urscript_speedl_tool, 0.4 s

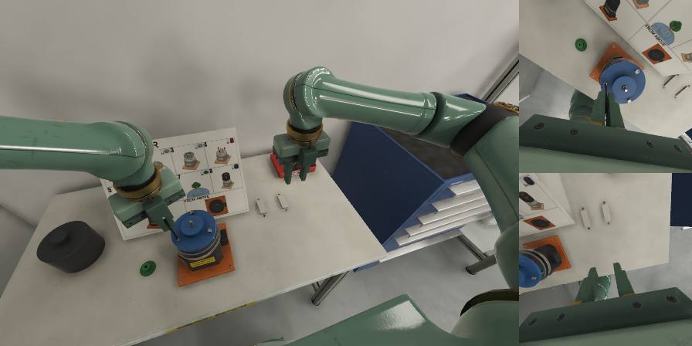R 88 366 340, 0 100 0, 96 0 28, 30. L -202 393 228, 1 100 1, 76 -1 65, 4. Base. Camera 628, 0 72 70, 100 0 0

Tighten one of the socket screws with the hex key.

speedl(in_tool([0.000, 0.000, 0.000, 0.00, 0.00, 0.00]), a=5) # right
rq_move(186) # right
speedl(in_tool([-0.001, -0.001, 0.013, 0.00, 0.00, 0.00]), a=5) # left
rq_move(255) # left
set_base([0.000, 0.000, 0.000])
